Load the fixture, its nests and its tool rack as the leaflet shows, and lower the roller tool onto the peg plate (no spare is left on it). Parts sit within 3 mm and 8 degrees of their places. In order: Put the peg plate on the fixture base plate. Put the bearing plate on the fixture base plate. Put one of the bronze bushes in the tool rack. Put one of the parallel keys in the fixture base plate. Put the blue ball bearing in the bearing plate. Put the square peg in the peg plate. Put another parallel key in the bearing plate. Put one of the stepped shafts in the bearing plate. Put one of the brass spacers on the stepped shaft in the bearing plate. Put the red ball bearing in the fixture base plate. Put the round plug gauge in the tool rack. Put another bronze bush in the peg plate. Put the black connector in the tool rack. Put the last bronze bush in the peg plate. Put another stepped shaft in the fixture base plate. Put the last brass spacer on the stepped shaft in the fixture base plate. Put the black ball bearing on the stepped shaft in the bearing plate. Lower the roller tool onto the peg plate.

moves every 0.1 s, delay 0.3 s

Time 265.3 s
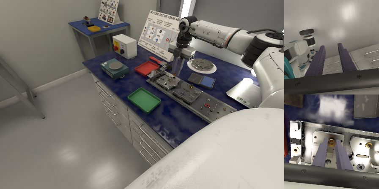C544 R545608397499600501569501427021e583539331 L409580253500600501445499583035e375521187 E466546

hold
hold
hold
R501500500
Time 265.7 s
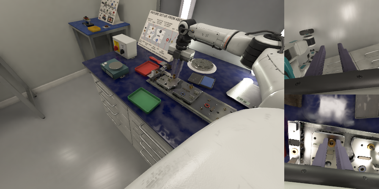C544 R545610397499600501569501427021e583540331 L409580253500600501445499583035e375521187 E466546

hold
hold
R501501501
hold
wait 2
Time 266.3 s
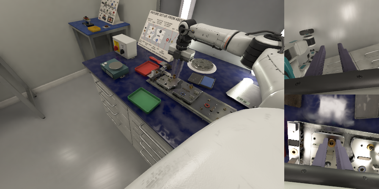C544 R546610397499600501569501427021e583540331 L409580253500600501445499583035e375521187 E466546

hold
hold
R499500499
hold
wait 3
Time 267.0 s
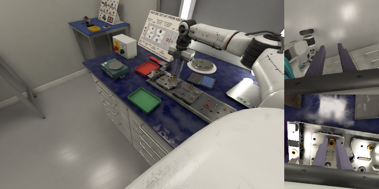C544 R545610397499600501569501427021e583540331 L409580253500600501445499583035e375521187 E466546

R500501500
hold
R500501500
R500501500
R500502500
R500502500
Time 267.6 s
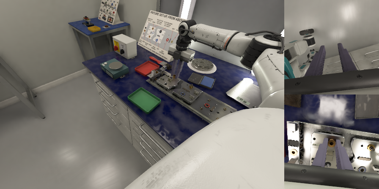C544 R545611397499600501569501427021e583540331 L409580253500600501445499583035e375521187 E466546

R500502500
hold
hold
R501500500
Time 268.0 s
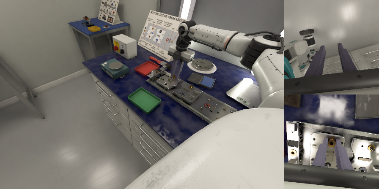C544 R545611397499600501569501427021e583541331 L409580253500600501445499583035e375521187 E466546

hold
hold
R500500500500501499500
hold
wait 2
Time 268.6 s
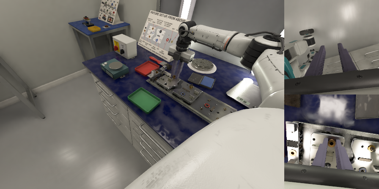C544 R546612397499600501569502427021e583541331 L409580253500600501445499583035e375521187 E466546

R500501499
hold
R500501499
R500502500
hold
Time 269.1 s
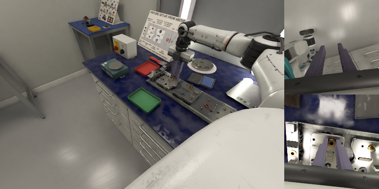C544 R546612397500600501568501427021e583541331 L409580253500600501445499583035e375521187 E466546

R500502499
hold
R500501499
hold
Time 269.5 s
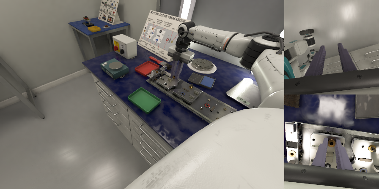C544 R546612397500600501568501427021e583541331 L409580253500600501445499583035e375521187 E466546

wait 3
R500500499499499500514
R500500499499499500511
R500500499500500500500
hold
hold
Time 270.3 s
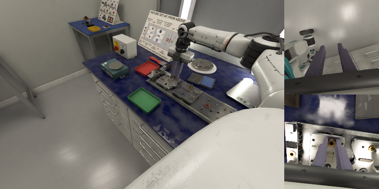C544 R546613397500600501569501427021e583541331 L409580253500600501445499583035e375521187 E466546

hold
hold
hold
hold
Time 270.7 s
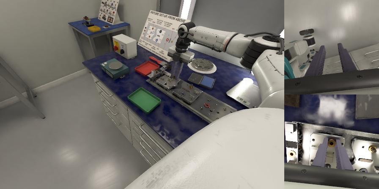C544 R546613397499600501569501427021e583541331 L409580253500600501445499583035e375521187 E466546

hold
R499494500500500500508
R500487500
R500479500
R501475500
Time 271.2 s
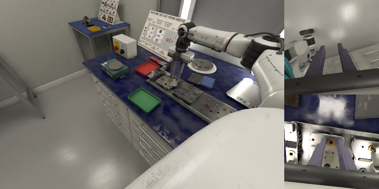C544 R546613396500600501569501427032e583541331 L409580253500600501445499583035e375521187 E466546

R511472497501501499500
R524474494502502497500
R535483492502503496500
R540493492502503496500
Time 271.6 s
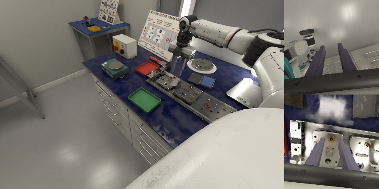C544 R546605396499600501569501427040e583539331 L409580253500600501445499583035e375521187 E466546

R543496492503504495500
R543495491503504495500
R543495490503503495500
R544496491503503495500
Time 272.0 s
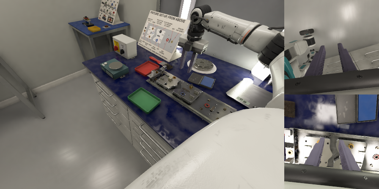C544 R560597394505600505566500425040e593537326 L409580253500600501445499583035e375521187 E466546

R544497491502504495500
R544498491502504495500
R544498491503503495500
R544497491503503496500
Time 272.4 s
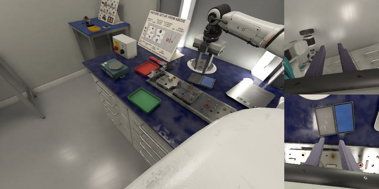C544 R579595390512599510561500421040e604537317 L409580253500600501445499583035e375521187 E466546

R543497491503504495500
R543499491503504495500
R543498491503503495500
R543496491503503495500
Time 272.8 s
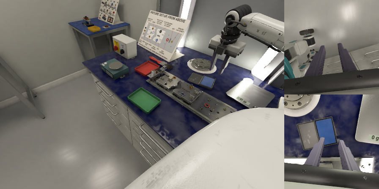C544 R599594386520597513557499418040e612537308 L409580253500600501445499583035e375521187 E466546

R542495492503504495500
R541494492503504495500e508504484 Le500499500
R541495491503503495500
R541496491503504495500
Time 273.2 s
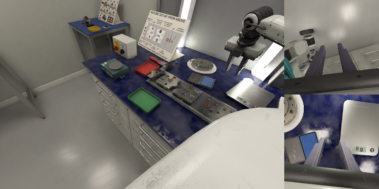C544 R618592382527595516553499415040e617537299 L409580253500600501445499583035e375521187 E466546

R543496491503504495500
R544497490503503495500
R543501489503503495500
R542505490503503495500
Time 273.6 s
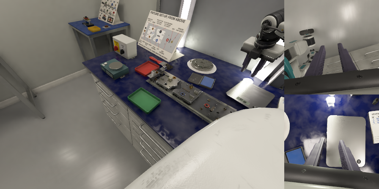C544 R636591378535592519547500412040e621538292 L409580253500600501445499583035e375521187 E466546

R540510490502503496500e503503489 Le500500500
R538512490502503496500e503504491
R538511490502503496500e501503491
R540510489502502496500 Le499502501
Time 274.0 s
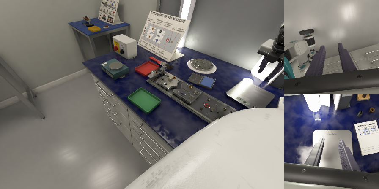C544 R655591374542588521543501410040e623537286 L409580253500600501445499583035e375521187 E466546

R541510488502502496500
R541510488502503496500
R535510492501502496500
R528510495501501497500
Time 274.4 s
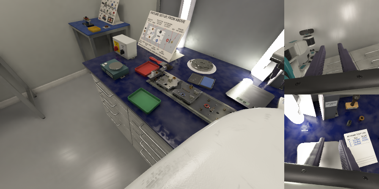C544 R670596370547586521540501408040e624539282 L409580253500600501445499583035e375522187 E466546

R521507497501501498500
R516504497501501498500
R508502498
R502501499
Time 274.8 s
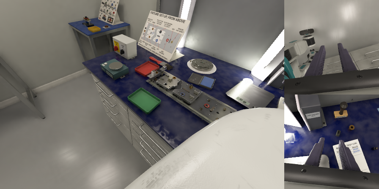C544 R689601366553582521537501407040e624540283 L409580253500600501445499583035e375522187 E466546

hold
hold
R502501501500501499495
R504503501500502498500
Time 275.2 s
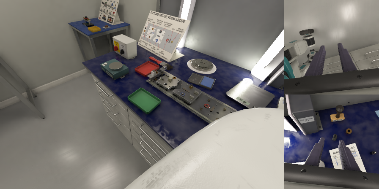C544 R693602365554581522536501407040e624540284 L409580253500600501445499583035e375522187 E466546

R506505501501503498500
R508506501501503497500
R510506501501503496495
R512508501501504495500
R512510502502505495500
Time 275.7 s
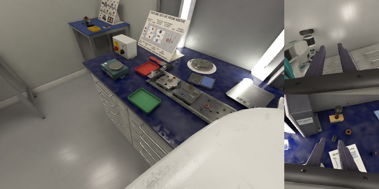C544 R695603365557580521533501406035e623540285 L409580253500600501445499583035e375522187 E466546

R512511502502505495500
R511512502501504496500
R510513502501504497500
R507513502501503497500
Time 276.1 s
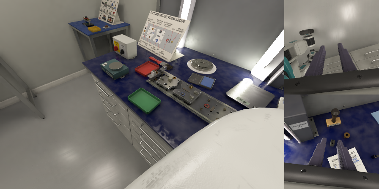C544 R699606366562576519529500404030e622541289 L409580253500600501445499583035e375522187 E466546

R504513501
R503513500
R502511500
R501508500
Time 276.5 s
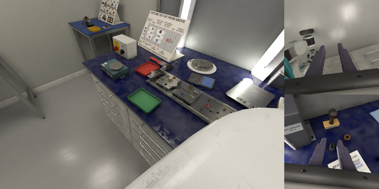C544 R704613367568571516522501402030e618542297 L409580253500600501445499583035e375522187 E466546

R501506500
hold
hold
hold
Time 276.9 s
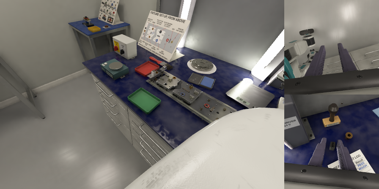C544 R705618367569571516522501402030e616542301 L409580253500600501445499583035e375522187 E466546

R500499499
hold
R501499498
R501499498
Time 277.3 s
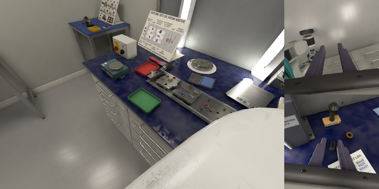C544 R705618367569571516522501402030e615542302 L409580253500600501445499583035e375522187 E466546

R501499498e501497500
R500499499e500496501
R500499500
hold
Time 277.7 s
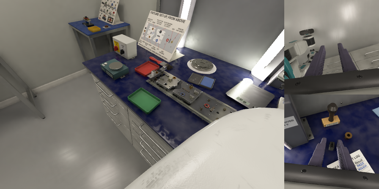C544 R705618366569571516522501402030e616542301 L409580253500600501445499583035e375522187 E466546

hold
hold
R500500500500500500495
hold
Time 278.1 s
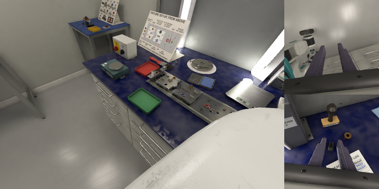C544 R706618366568571516522501402030e616542301 L409580253500600501445499583035e375522187 E466546

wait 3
R500500500500500500495
hold
R500500500500500500495
hold
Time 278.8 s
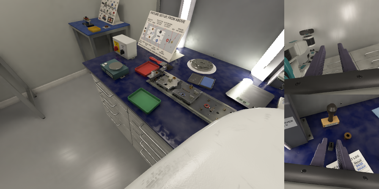C544 R706618366568571516522501402020e616542301 L409580253500600501445499583035e375522187 E466546

R500500500500500500495
hold
R500500500500500500496
hold
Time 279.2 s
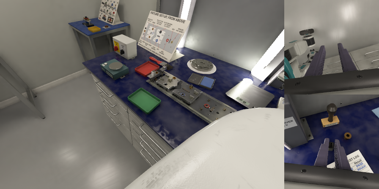C544 R706618366568571516522501402013e616542301 L409580253500600501445499583035e375522187 E466546

hold
R499494499
R498487499
R497480498
R496475498
R490469500500499500500
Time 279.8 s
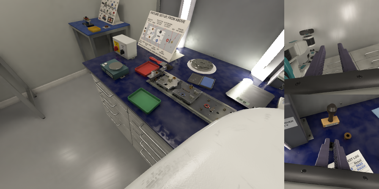C544 R705617366568571516522501402012e617541300 L409580253500600501445499583035e375522187 E466546

R483467503500496500500
R473472508500493499500
R464481513500490499500
R458488516500488500500e505496481
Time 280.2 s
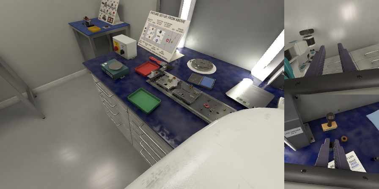C544 R702606366568571516522501403012e621538292 L409580253500600500445499583035e375522187 E466546

R457493516500487501500e504499483
R458495515500487501500e503499487
R458495514499487501500e502497490
R457496514499487501500e502499492
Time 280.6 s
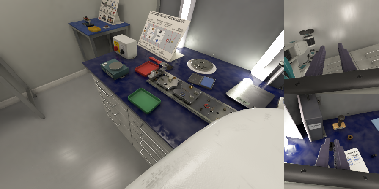C544 R688595370566570526536501407012e624534282 L409580253500600501445499583035e375522187 E466546

R456495515500487501500
R457496516500487501500
R458496515500487500500
R456495516500486500500
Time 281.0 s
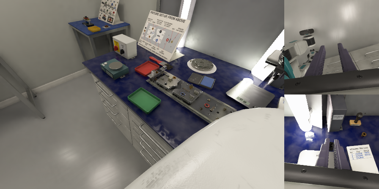C544 R669593376559571538554501416012e626535277 L409580253500600500445499583035e375522187 E466546

R456495515500486501500
R455495515500486501500e499503504
R455494515500486500500
R456496516500485500500
